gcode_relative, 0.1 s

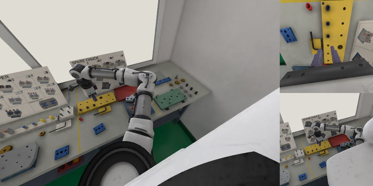R 748 76 960, -1 0 -100, 98 20 -1, 28. Base. Head -26 49. Camera 240 -34 1479, 60 -29 -75, -44 -90 0

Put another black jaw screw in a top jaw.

G91 G1 X2.6 Y6.5 Z-13.4
